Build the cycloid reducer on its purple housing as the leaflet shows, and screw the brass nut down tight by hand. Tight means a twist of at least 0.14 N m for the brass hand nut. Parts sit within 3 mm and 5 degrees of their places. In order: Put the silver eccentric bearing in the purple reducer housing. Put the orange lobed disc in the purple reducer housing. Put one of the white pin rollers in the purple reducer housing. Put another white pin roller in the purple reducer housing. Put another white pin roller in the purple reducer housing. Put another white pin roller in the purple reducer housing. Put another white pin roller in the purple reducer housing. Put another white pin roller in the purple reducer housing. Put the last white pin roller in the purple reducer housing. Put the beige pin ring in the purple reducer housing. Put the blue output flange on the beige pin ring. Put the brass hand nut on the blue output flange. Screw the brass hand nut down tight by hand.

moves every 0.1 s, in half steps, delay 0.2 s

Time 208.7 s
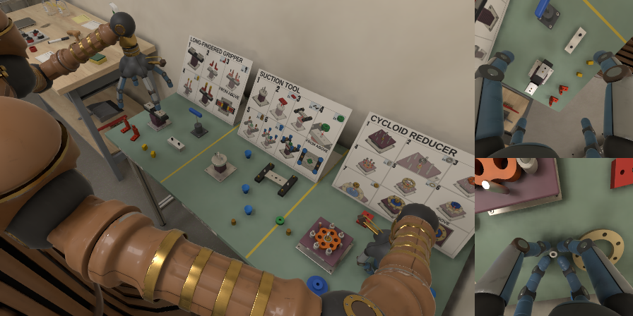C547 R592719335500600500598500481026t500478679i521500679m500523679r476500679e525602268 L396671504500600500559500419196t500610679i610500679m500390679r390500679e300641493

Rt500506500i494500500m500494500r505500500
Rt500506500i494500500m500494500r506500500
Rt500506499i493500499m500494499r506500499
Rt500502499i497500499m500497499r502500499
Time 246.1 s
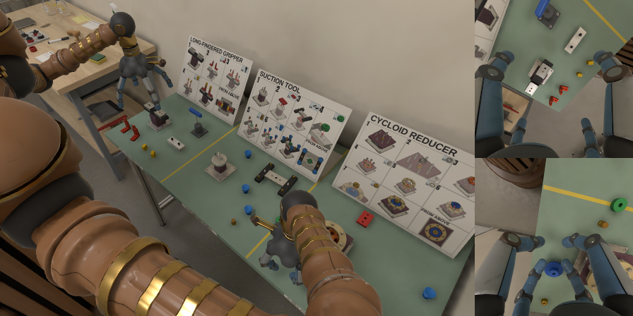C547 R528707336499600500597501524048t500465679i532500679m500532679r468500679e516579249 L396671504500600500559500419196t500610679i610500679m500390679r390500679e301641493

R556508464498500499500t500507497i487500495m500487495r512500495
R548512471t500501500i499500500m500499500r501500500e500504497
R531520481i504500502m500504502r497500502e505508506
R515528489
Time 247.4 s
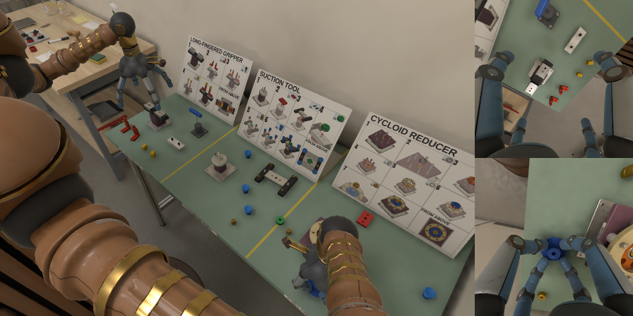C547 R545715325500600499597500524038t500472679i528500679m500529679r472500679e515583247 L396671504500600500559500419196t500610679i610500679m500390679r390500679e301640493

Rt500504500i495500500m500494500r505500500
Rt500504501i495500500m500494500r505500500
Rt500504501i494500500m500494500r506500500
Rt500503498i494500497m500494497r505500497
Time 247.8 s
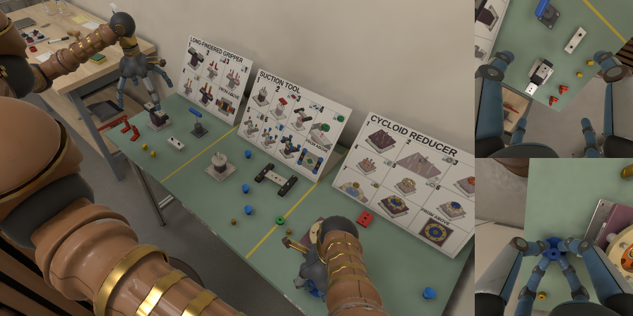C547 R545715325500600499597500524026t500477679i523500679m500522680r477500679e515583247 L396671504500600500559500419196t500610679i610500679m500390679r390500679e301640493

Rt500508494i486500492m500486491r513500492
Rt500514491i479500487m500478486r521500487
Rt500515492i478500487m500478487r522500487
Rm501479488
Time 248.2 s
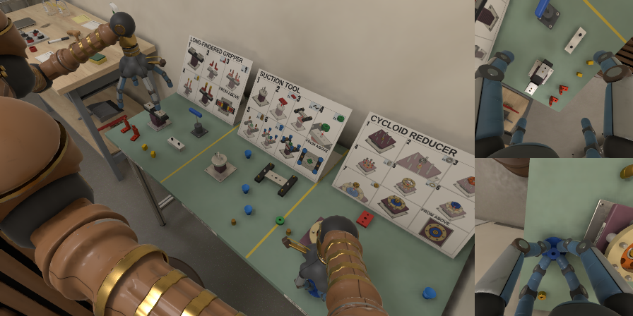C547 R545715325500600499597500524023t500478678i521500679m500520679r479500679e515583247 L396671504500600500559500419196t500610679i610500679m500390679r390500679e301640493

Ri480500488r521501488
Ri480499488
Rt500513492
R498496499
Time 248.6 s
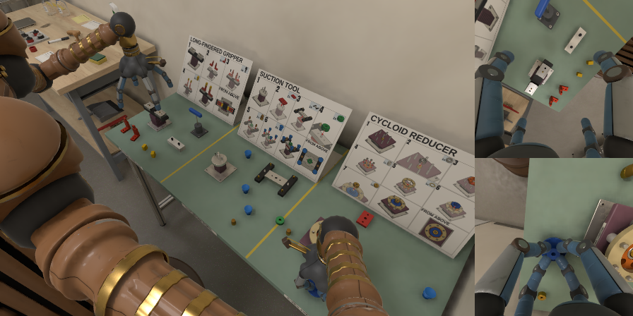C547 R545715325500600499597500524022t500479678i520500678m499520679r479500678e515583247 L396671504500600500559500419196t500610679i610500679m500390679r390500679e301640493

R498488499
R498478499
R498464499
R500448500
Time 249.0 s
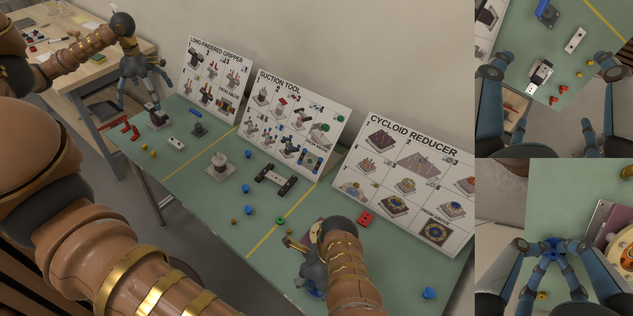C547 R545714325500600500597501524022t500479678i520500678m499520679r479500678e514582247 L396671504500600500559500419196t500610679i610500679m500390679r390500679e301640493

R501432506
R502422514500504500500e495452506
R509420529500514500500e501450516
R516424549500524500500e512460528
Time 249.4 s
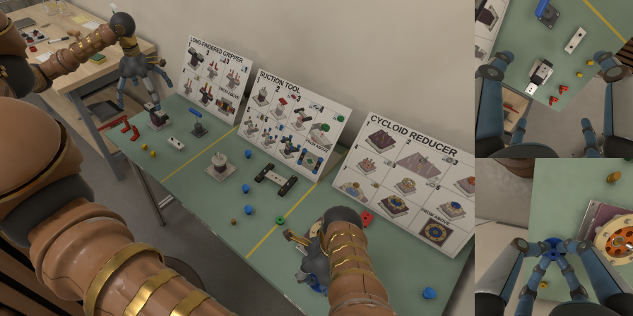C547 R545701326500600500597500523022t500479678i520500678m499520679r479500678e512572246 L396670504500600500559500419196t500610679i610500679m500390679r390500679e301641494

R525444568500528500500e530478551
R527470579500528500500e541498566
R527490579500524500500e543512570
R524502572500522500500e537518561
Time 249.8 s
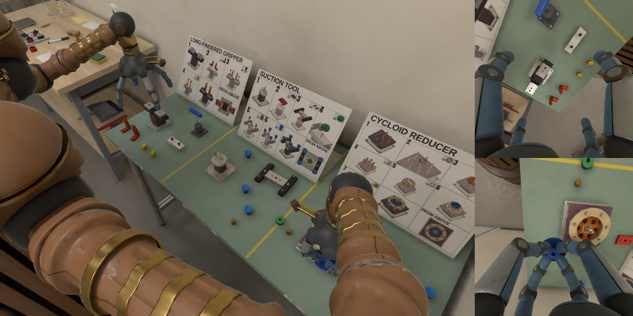C547 R550687339500600500600500506022t500479678i520500678m499520679r479500678e517567255 L396670504500600500559500419196t500610679i610500679m500390679r390500679e301641494

R520510561501520498500e532524555
R516516549501516498500i480498488m502479488r521502487e526524549
R511522533501510498500e518522533
R505524516e512522521
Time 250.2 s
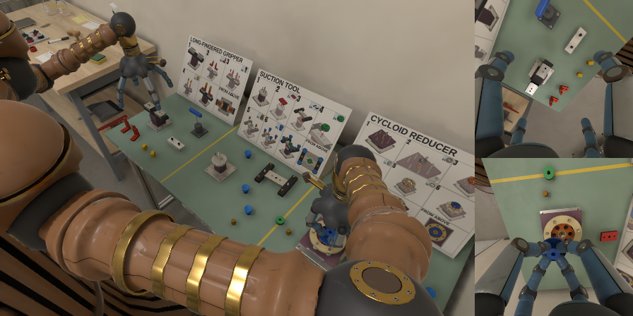C547 R555689354500600499599500489022t500479678i520500678m499520679r479500678e524571268 L396671504500600500559500419196t500610679i610500679m500390679r390500679e301641494

R501520506e508518513
R500514500e504510505
hold
hold
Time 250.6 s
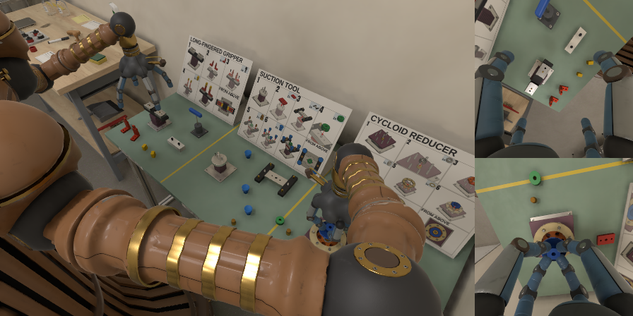C547 R557694358500600499599500486022t500479678i521499679m501520679r480500678e526574271 L396671504500600500559500419196t500610679i610500679m500390679r390500679e301641494

R498498499
Ri479499488r520501489
hold
hold
R498500499502502501500
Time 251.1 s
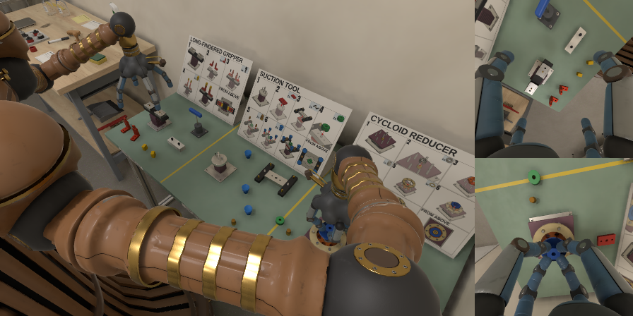C547 R557694358501600500599499486022t500479678i521499679m501520679r480500678e526574271 L396671504500600500559500419196t500610679i610500679m500390679r390500679e301641494

R497502498
R498504496
R497506498
R498508499
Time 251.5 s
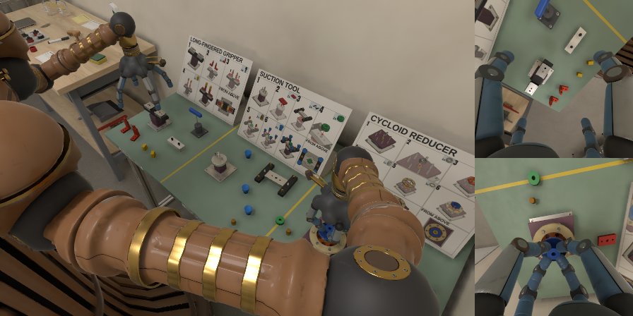C547 R557695357500600500599500485022t500479678i521499679m501520679r480500678e526575270 L396671504500600500559500419196t500610679i610500679m500390679r390500679e301641494

R498510499
R497512498
R497510498
R497510498
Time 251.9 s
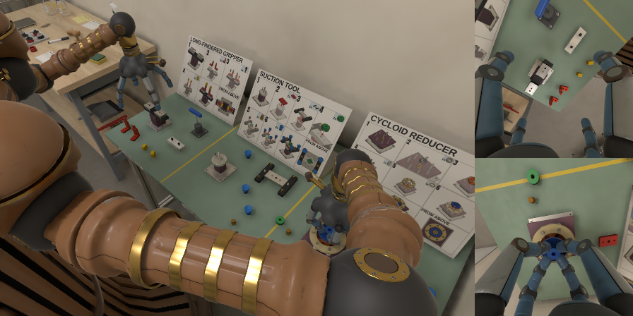C547 R557697357500600500599500485022t500479678i521499679m501520679r480500678e526577270 L396671504500600500559500419196t500610679i610500679m500390679r390500679e301641494

R497510498
R497510498
R498498499
hold
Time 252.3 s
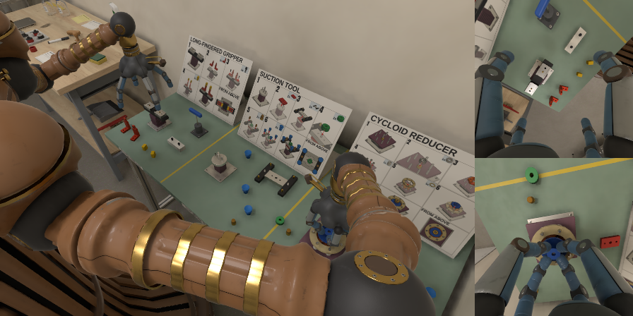C547 R557700357500600500599500485022t500479678i521500678m501520679r480500678e527579270 L396671504500600500559500419196t500610679i610500679m500390679r390500679e301641494

hold
hold
Rt500513493i479500487m499479487r520500488
hold
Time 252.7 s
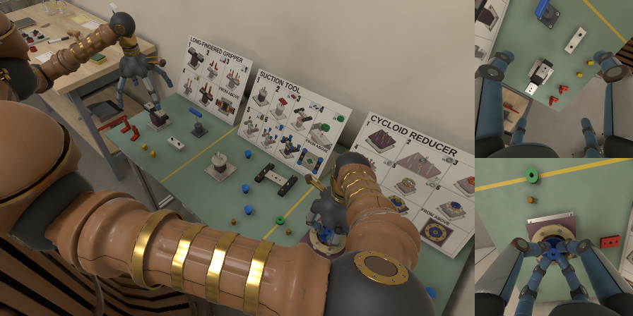C547 R557699357500600500599500485022t500479678i521499678m501520679r480500678e527578270 L396671504500600500559500419196t500610679i610500679m500390679r390500679e301641494

R497496498
R497488498
R497482498
R497480498
